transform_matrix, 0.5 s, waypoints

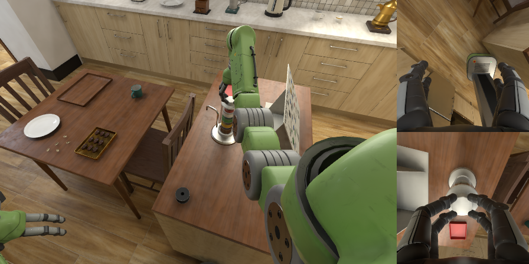R 610 -465 241, 0 0 -100, 55 84 0, 18, tips 19 -18 145, 18 16 146, -18 17 146, -18 -20 145. L 416 307 201, 0 0 -100, 0 -100 0, 126, tips 18 74 147, 18 -74 147, -18 -74 147, -18 74 147. Base. Head -28 50. Camera 102 -37 794, 57 -30 -77, -47 -88 0
right matrix: -0.838 0.546 0.003 0.610 0.546 0.838 0.003 -0.465 -0.001 0.004 -1.000 0.241; gripper: 0.018; thumb: 0.019 -0.018 0.145; index: 0.018 0.016 0.146; middle: -0.018 0.017 0.146; ring: -0.018 -0.020 0.145
left matrix: 1.000 -0.001 -0.001 0.416 -0.001 -1.000 0.001 0.307 -0.001 -0.001 -1.000 0.201; gripper: 0.126; thumb: 0.018 0.074 0.147; index: 0.018 -0.074 0.147; middle: -0.018 -0.074 0.147; ring: -0.018 0.074 0.147
base: 0.000 0.000 0.000
head: -0.489 0.871

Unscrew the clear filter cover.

right matrix: -0.873 -0.488 -0.002 0.610 -0.488 0.873 0.002 -0.466 0.001 0.003 -1.000 0.243; gripper: 0.003; thumb: 0.018 0.006 0.133; index: 0.018 -0.019 0.125; middle: -0.018 -0.018 0.126; ring: -0.018 0.017 0.126
left matrix: 1.000 -0.001 -0.001 0.416 -0.001 -1.000 0.001 0.307 -0.001 -0.001 -1.000 0.202
head: -0.487 0.871
